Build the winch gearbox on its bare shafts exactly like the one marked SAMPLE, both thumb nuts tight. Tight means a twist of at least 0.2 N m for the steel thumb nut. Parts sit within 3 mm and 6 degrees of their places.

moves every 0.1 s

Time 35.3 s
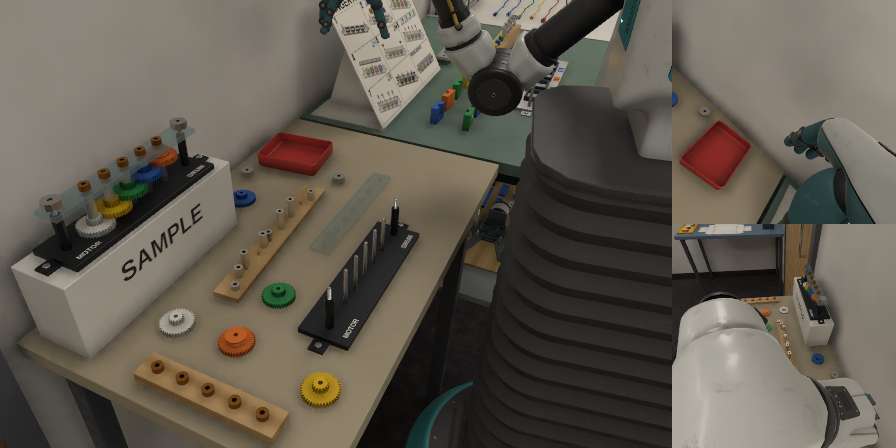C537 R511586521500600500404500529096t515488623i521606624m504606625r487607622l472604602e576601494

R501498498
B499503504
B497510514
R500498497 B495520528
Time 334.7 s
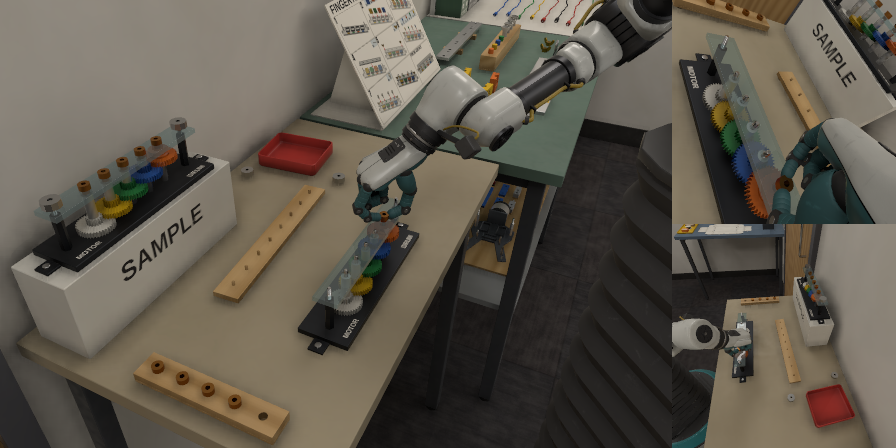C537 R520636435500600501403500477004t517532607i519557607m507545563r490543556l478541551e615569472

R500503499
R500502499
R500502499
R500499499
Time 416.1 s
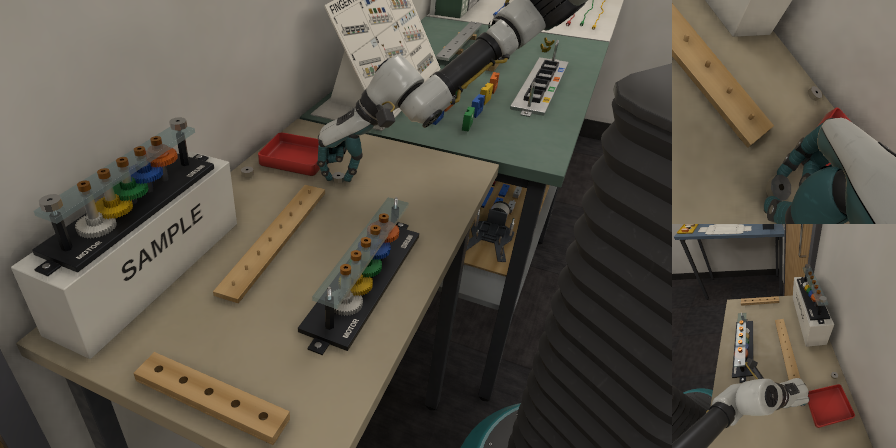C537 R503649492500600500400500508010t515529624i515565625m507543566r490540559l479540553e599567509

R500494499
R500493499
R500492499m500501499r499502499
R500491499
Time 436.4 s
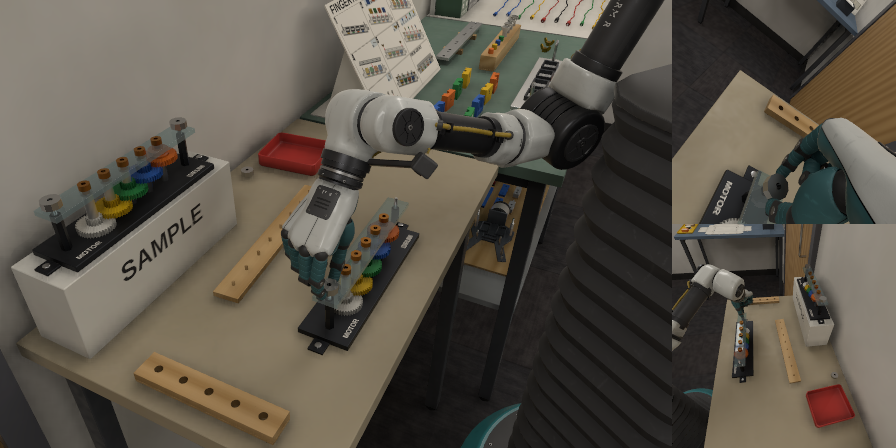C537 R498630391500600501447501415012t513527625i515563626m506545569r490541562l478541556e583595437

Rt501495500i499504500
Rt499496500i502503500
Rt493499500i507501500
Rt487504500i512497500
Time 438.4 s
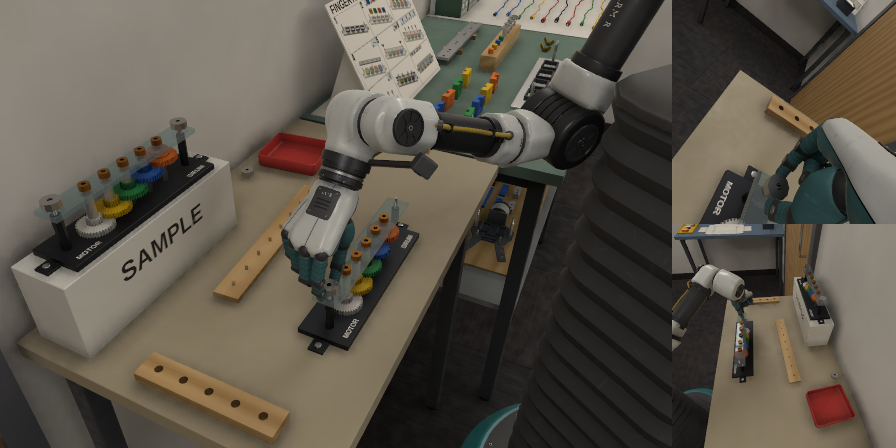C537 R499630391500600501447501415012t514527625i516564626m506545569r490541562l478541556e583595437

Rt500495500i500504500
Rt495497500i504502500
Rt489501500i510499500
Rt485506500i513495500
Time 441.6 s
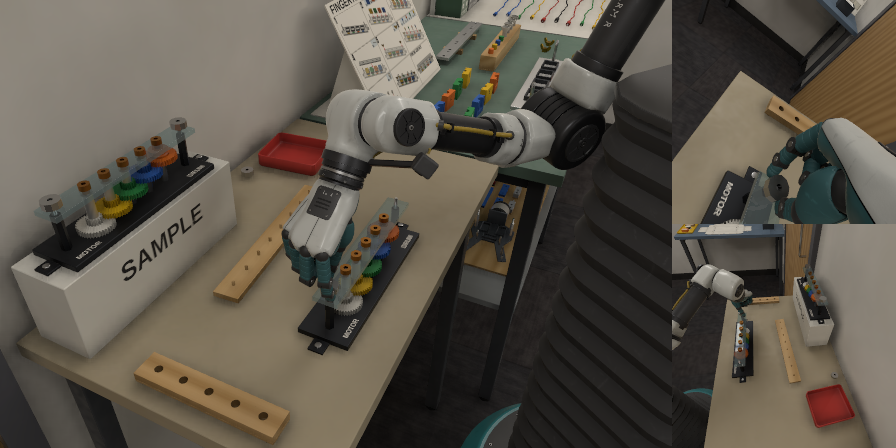C537 R499630391500600500447500415005t504532625i526559626m506545569r490541562l478541556e583595437

Rt510506498i494493496
Rt510506498i493493497
Rt510508498i494492497
Rt509509497i495491497
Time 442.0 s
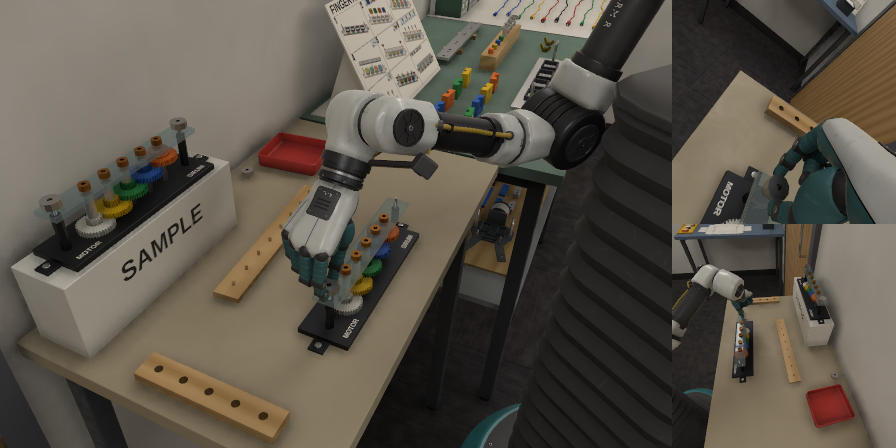C537 R499630391500600501447500415010t512528625i518562626m506545569r490541562l478541556e583595437

hold
Rt502498500i498502500
Rt500495500i499505500
Rt499495500i501504500
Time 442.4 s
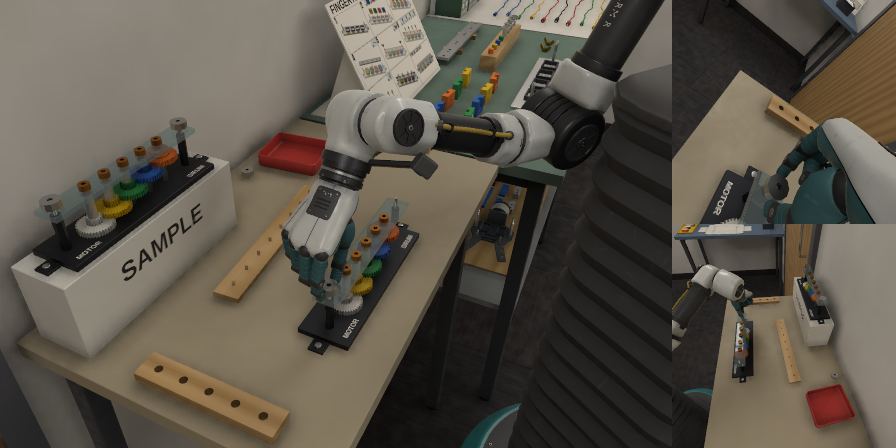C537 R499630391500600501447500415015t514525625i515565626m506545569r490541562l478541556e583595437

Rt494498500i506502500
Rt488502500i511498500
Rt485507500i514494500
Rt489508500i510492500
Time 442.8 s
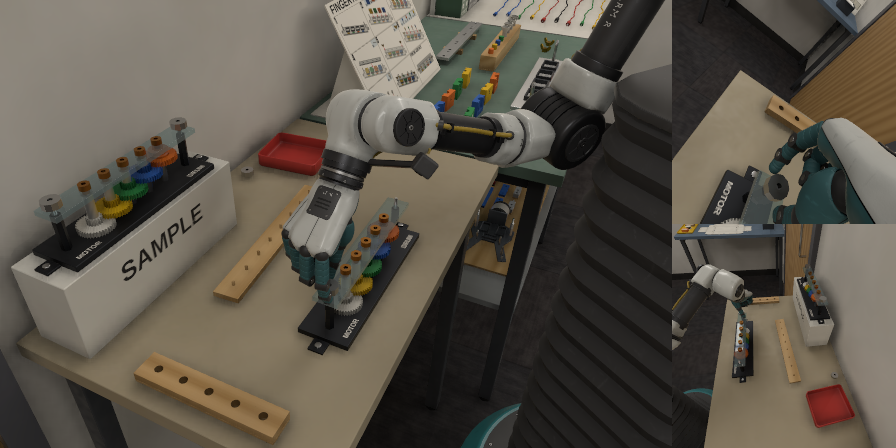C537 R499630391500600501447501415012t501527625i528563626m506545569r490541562l478541556e584595437

Rt497509500i503492499
Rt505510499i497490498
Rt509511499i494489497
Rt509506500i495492498
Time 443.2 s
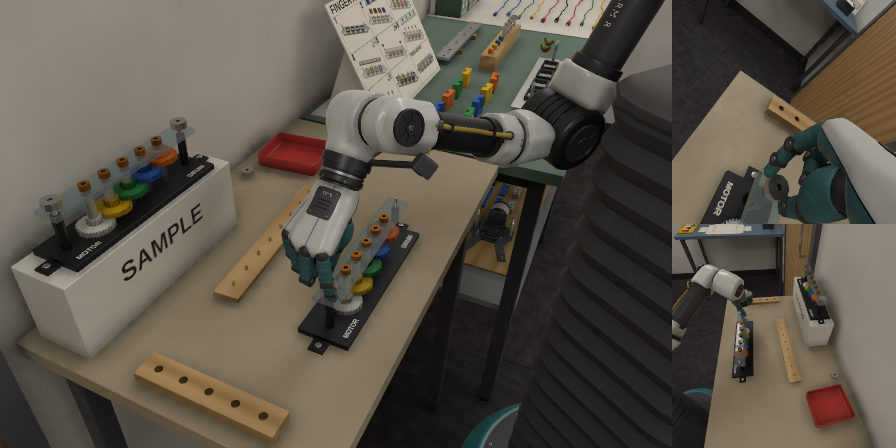C537 R499630391500600501447500415001t501535625i529557626m506545569r490541562l478541556e584595437

Rt508504500i494493498
Rt508504499i494493497
Rt509504499i494493497
Rt510505498i494493496
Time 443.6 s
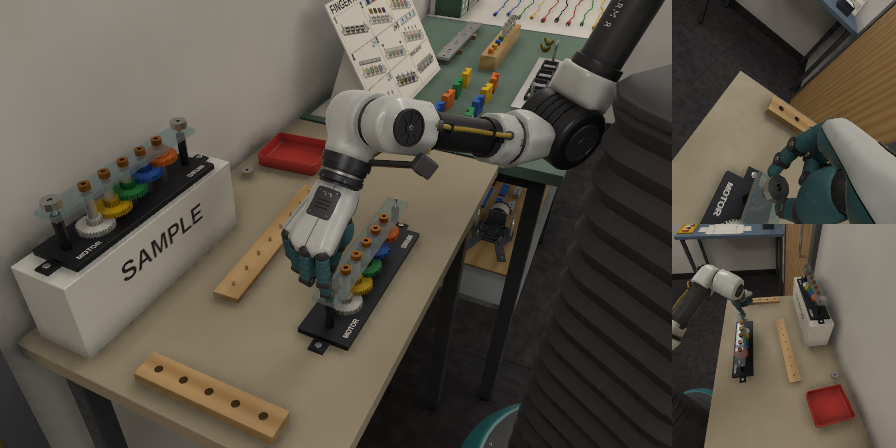C537 R499630391500600501447500415006t504532625i525560626m506545569r490541562l478541556e583595437

Rt511506498i494493496
Rt511507498i494492497
Rt510508498i495491497
Rt509508498
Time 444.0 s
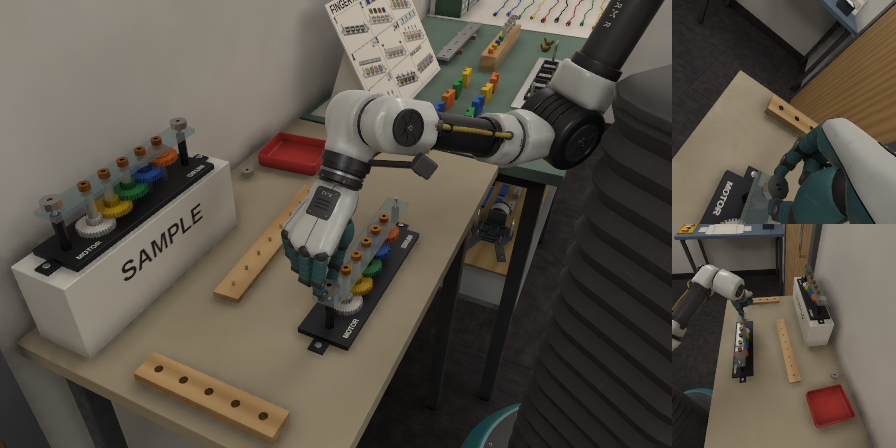C537 R499630391500600501447500415010t511529625i517563626m506545569r490541562l478541556e583595437

Rt504498500i497500500
Rt503495500i499503500
Rt501495500i500504500
Rt497497500i504503500
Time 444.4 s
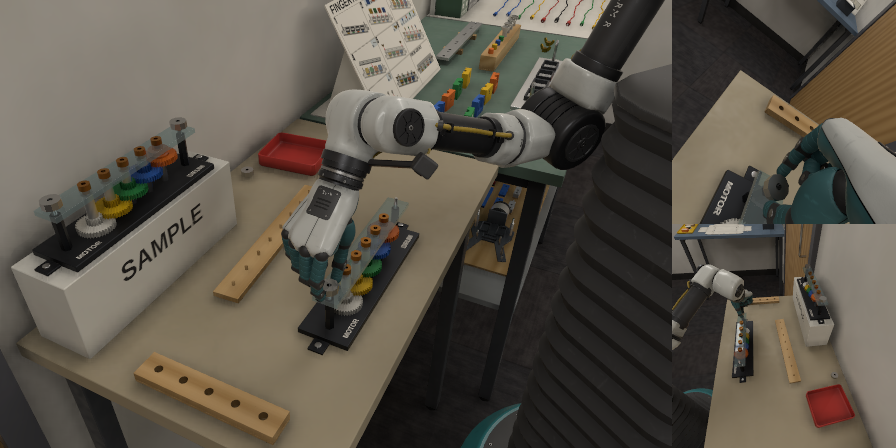C537 R499630391500600501447501415016t514524625i516566626m506545569r490541562l478541556e583595437

Rt490500500i509499500
Rt485505500i513495500
Rt486508499i512492499
Rt493509500i506492499
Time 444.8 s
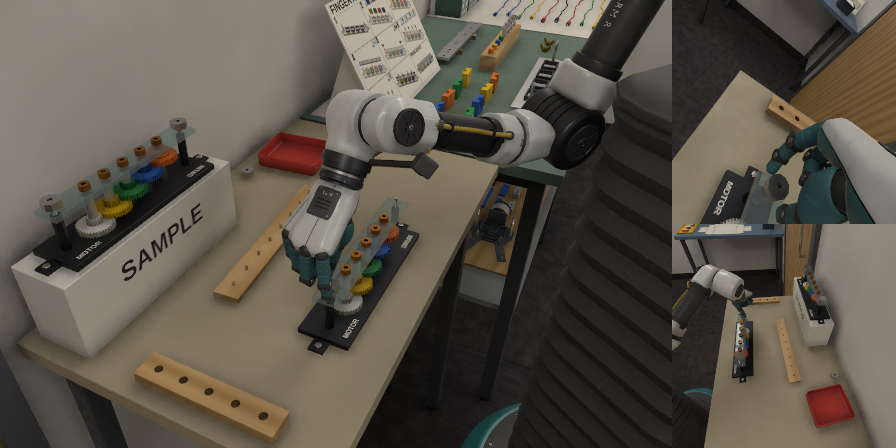C537 R499630391500600501447501415009t499529625i530561626m506545569r490541562l478541556e584595437

Rt502509500i499491499
Rt508510500i494490498
Rt510507500
R501499500
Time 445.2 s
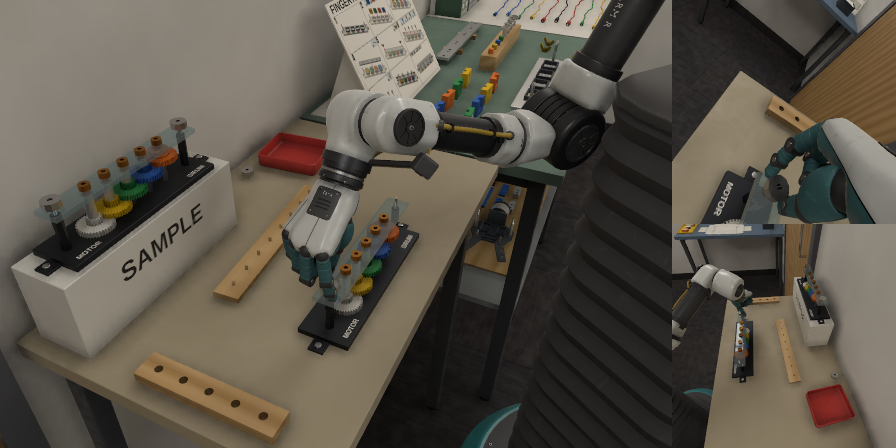C537 R499630391500600501447500415002t502534625i528557626m506545569r490541562l478541556e584595437

Rt509504499i495493497
Rt509504499i494494497
Rt510505498
Rt510505498i493493497
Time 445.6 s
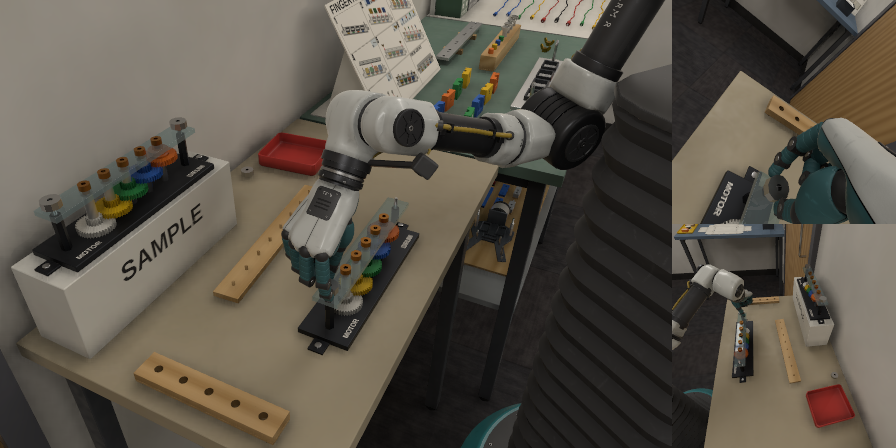C537 R499630391500600501447500415007t505531625i524560626m506545569r490541562l478541556e583595437

Rt511507498i494493497
Rt510508498i494492497
Rt509509498i496491497
Rt504499500i496500500
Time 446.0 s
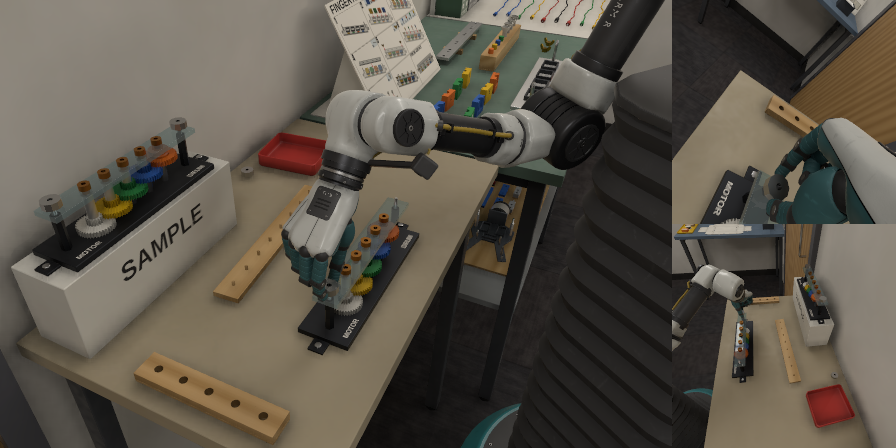C537 R499630391500600501447500415011t513528625i516563626m506545569r490541562l478541556e583595437

Rt502497500i498502500
Rt501495499i499504499
Rt499496499i502503499
Rt493499500i507501500
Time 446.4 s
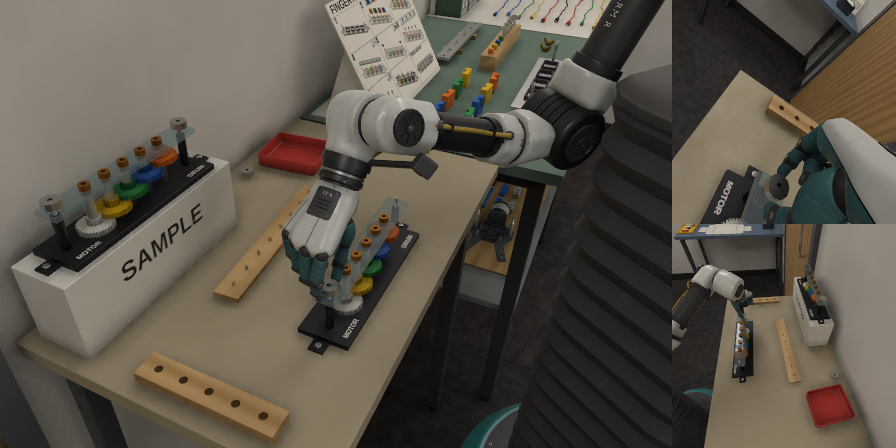C537 R499631391500600501447501415018t513523624i516566625m506545569r490541562l478541556e584595437

Rt487504500i512497500
Rt486508500i514493500
Rt490509500i509492500
Rt499509500i502492499
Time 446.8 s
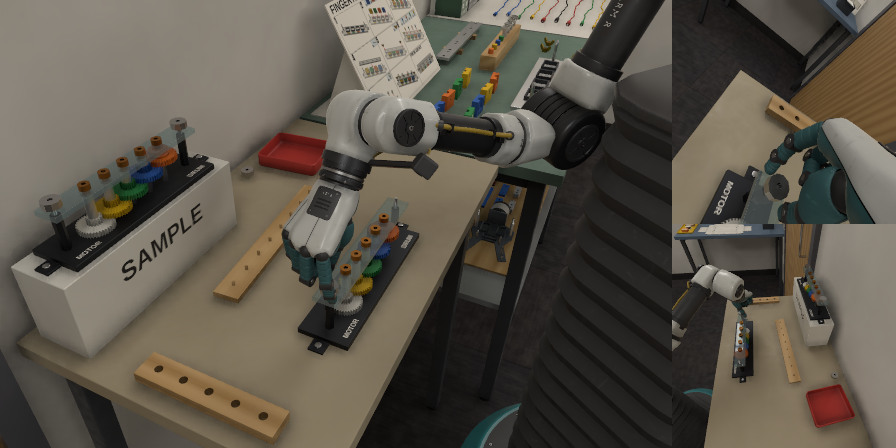C537 R499631391500600501447501415009t499529625i530561626m506545569r490541562l478541556e584595437

Rt506510500i496490498
Rt509510499i493489497
Rt508505500i494492498
Rt509504499
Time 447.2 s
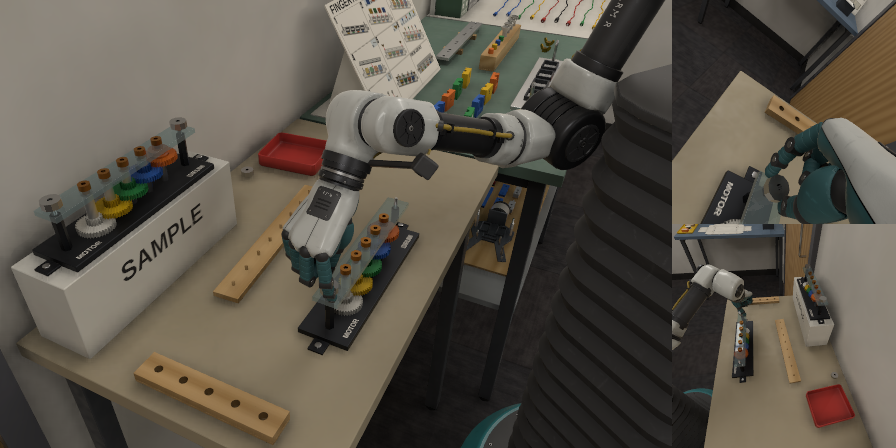C537 R499630391500600501447500415002t501534625i528558626m506545569r490541562l478541556e584595437

Ri495493497
Rt510505499i494493497
Rt510505498i493493496
Rt511506498i493493496
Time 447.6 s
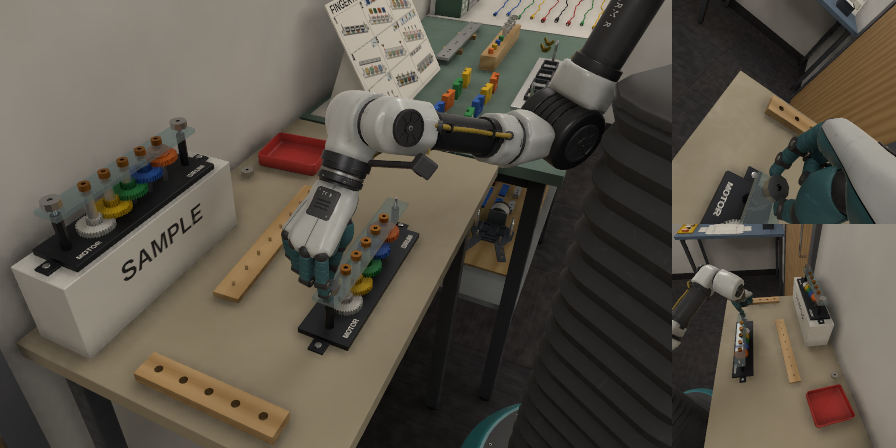C537 R499631391500600501447500415007t506531624i523561626m506545569r490541562l478541556e583595437

Rt511507498i494492497
Rt510508498i495491497
Rt508509498
Rt503498500i498501500
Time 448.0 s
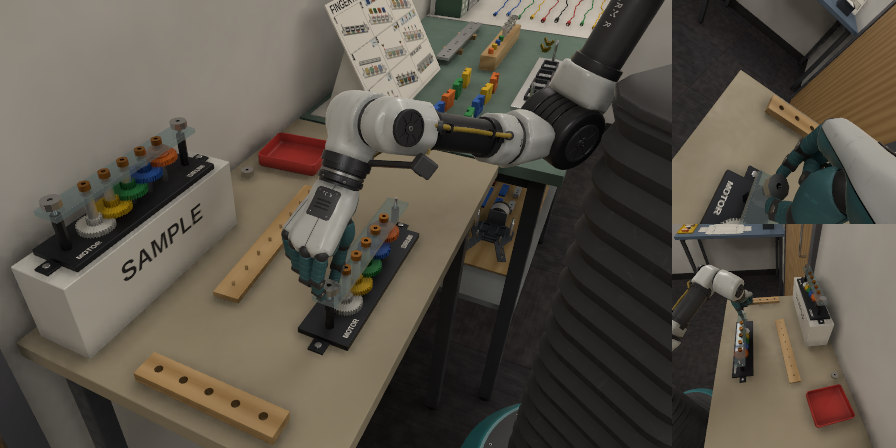C537 R499631391500600501447501415011t514529625i515563626m506545569r490541562l478541556e584595437

Rt501495500i500504500
Rt499494500
Rt495497500i505502500
Rt489501500i511498500
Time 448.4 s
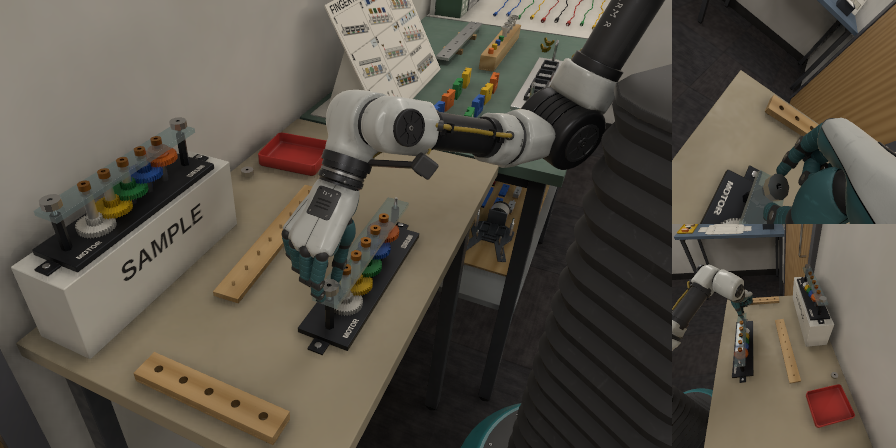C537 R499630391500600501447501415018t512523625i518567626m506545569r490541562l478541556e584595437

Rt485506500i514494500
Rt487508500i511493500
Rt495509499i504492499
Rt504510499i498491498
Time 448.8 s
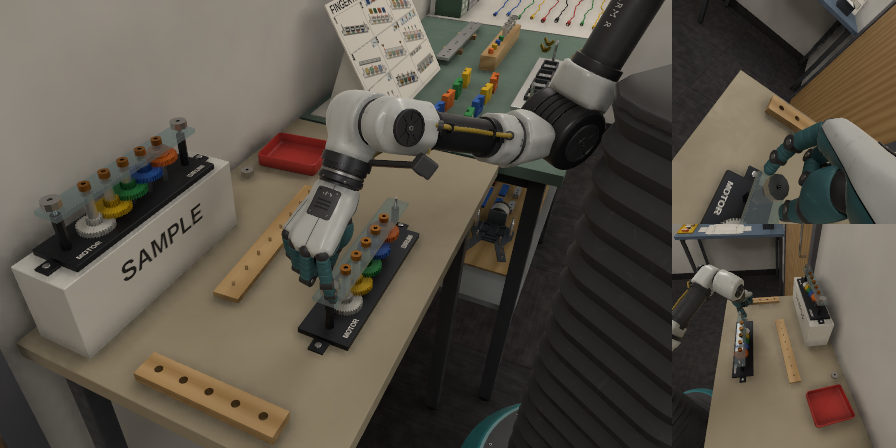C537 R499630391500600501447501415007t498530625i531560626m506545569r490541562l478541556e584595437

Rt509511499i494489497
Rt509506500i494492498
hold
Rt508504499i495493497
